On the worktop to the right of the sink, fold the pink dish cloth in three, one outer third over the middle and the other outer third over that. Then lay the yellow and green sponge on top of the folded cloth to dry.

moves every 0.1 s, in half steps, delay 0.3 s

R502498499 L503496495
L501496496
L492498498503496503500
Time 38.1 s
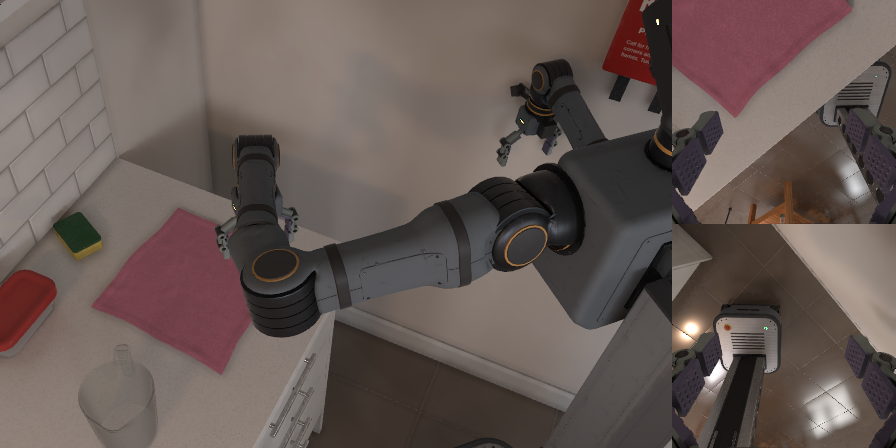C550 R621796555500600500592500538106e652753481 L479772462500600500592500538106e495697384

L474502504507490506500
L452508508510480509500
L432516515513470512500
L417526517515462512500
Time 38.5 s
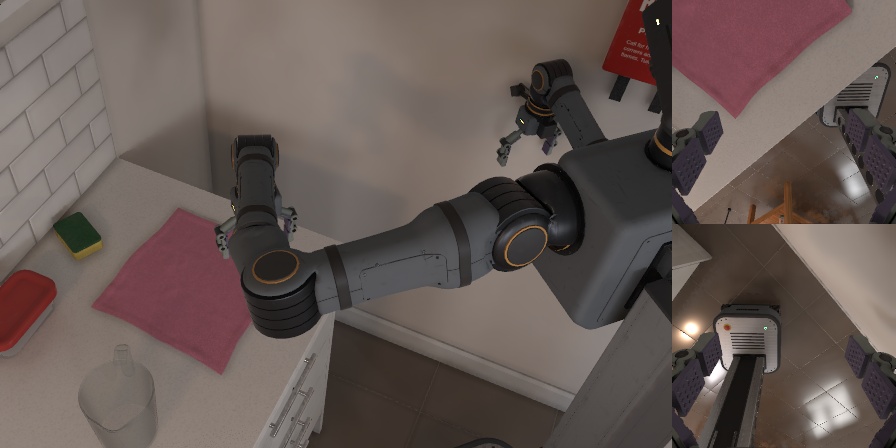C550 R621796555500600500592500538106e652753481 L478772462499600501592501540106e495697384

L411540518515454512500
L414558521513450512500
L427576524510446509500
L452592533507446506500
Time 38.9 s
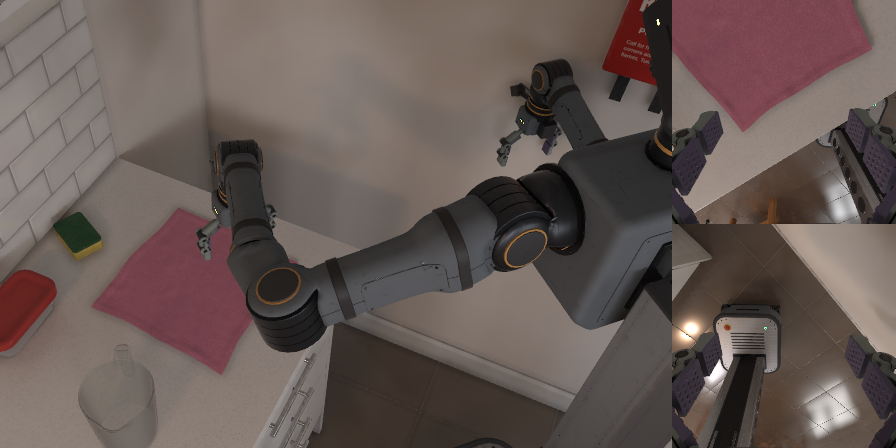C550 R621796555500600500592500538106e652753481 L466776465493599507583501556106e498710384

L480604544502448501500
L513612559497454497500
L544612576491460494500
L574604588487470493500
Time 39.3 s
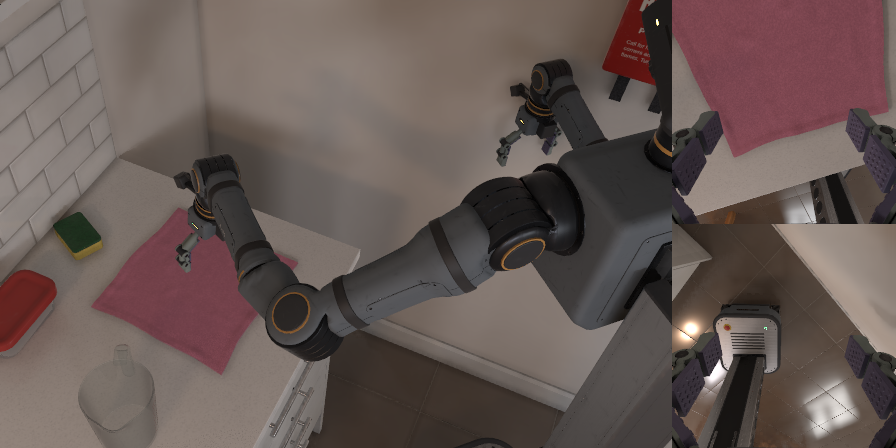C550 R621796555500600500592500538106e652753481 L456787469489599509566500575106e503725391

L594588597487478493500
L605568598486486492500
L604550591487492493500
L593532578489496495500
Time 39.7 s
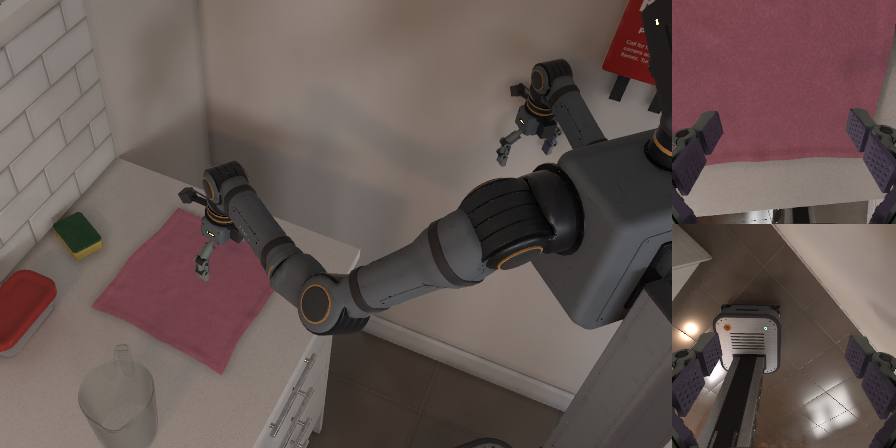C550 R621796555500600500592500538106e652753481 L463806482493600502548502588106e517743415

L575520561491498496500
L551510540
hold
L514500508
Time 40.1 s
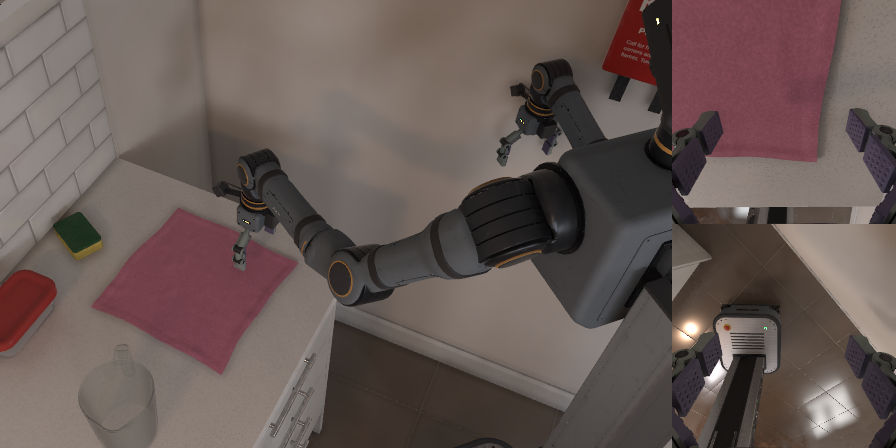C550 R621796555500600500592500538106e652753481 L476813494496600495545506589106e524746428

hold
hold
hold
hold
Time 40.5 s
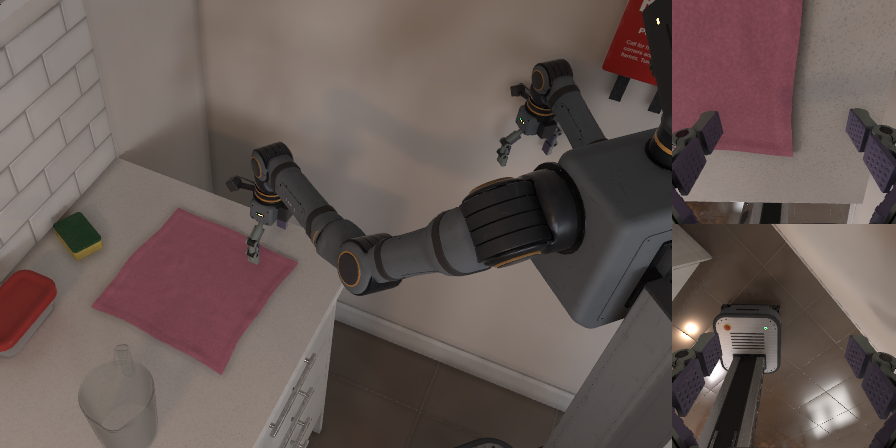C550 R621796555500600500592500538106e652753481 L481814498497600494545507589106e528746434

hold
hold
L503494495
hold
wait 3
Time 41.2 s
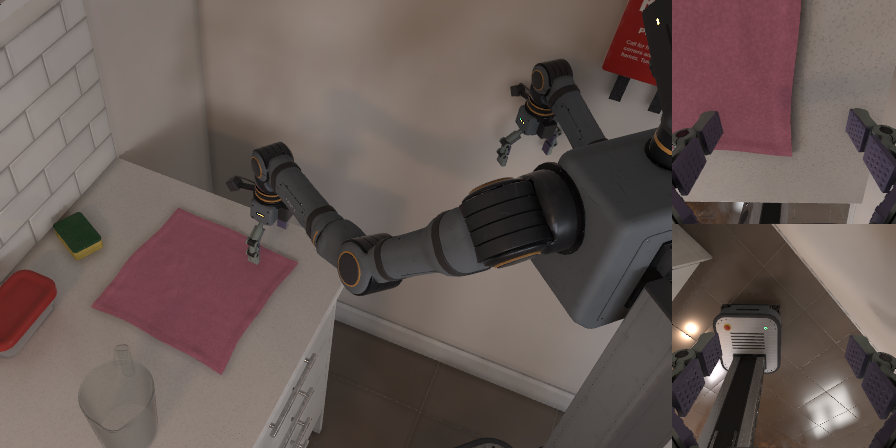C550 R621796555500600500592500538106e652753481 L481814498497600494545507589106e528746434

L502498499500500500460
L500498494500502500460
L498498491500502500460
L497498489
L498498491500500500460
L502498494500500500460
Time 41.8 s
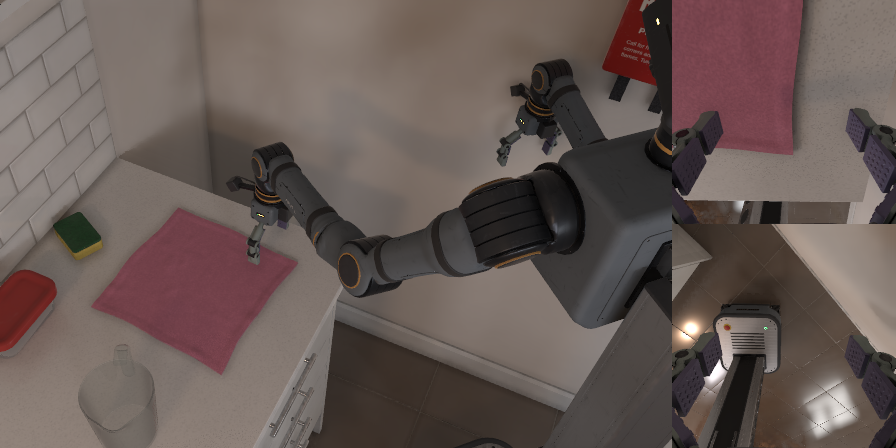C550 R621796555500600500592500538106e652753481 L481814497497600494545507589106e528746433

L503498497500500500464
hold
hold
hold
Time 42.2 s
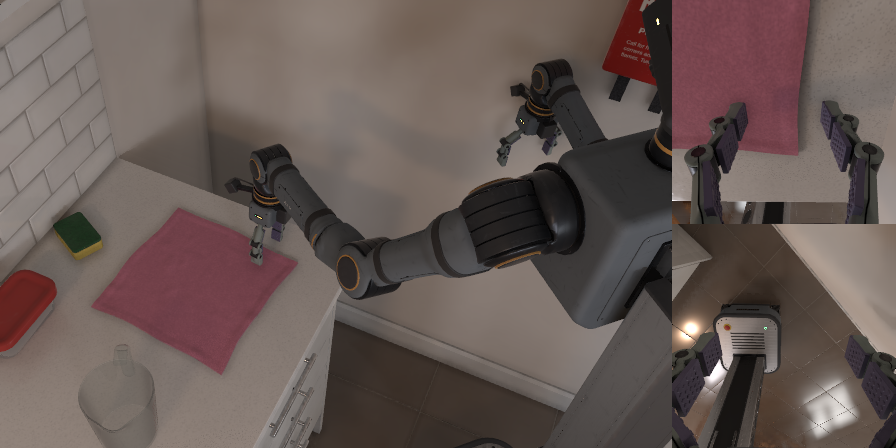C550 R621796555500600500592500538106e652753481 L481814496497600494545507589064e528746432

hold
L502498499
L502502499
L502506499
L502510499
L502510499
